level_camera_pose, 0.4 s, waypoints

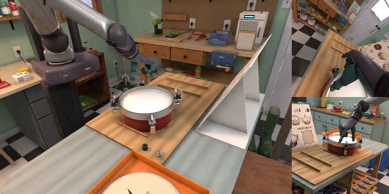R -32 346 766, 0 100 0, 75 0 66, 71, tips 15 -12 123, 15 106 124, 6 44 74, -10 41 65, -21 39 59. Base. Camera 469, -2 50 87, 100 5 0
R492587442500600500575500566071t500500500i500500500m500500500r500500500l500500500 B500500500

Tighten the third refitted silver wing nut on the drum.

R491587440500600500575500566055t500513502i500488502r500500501
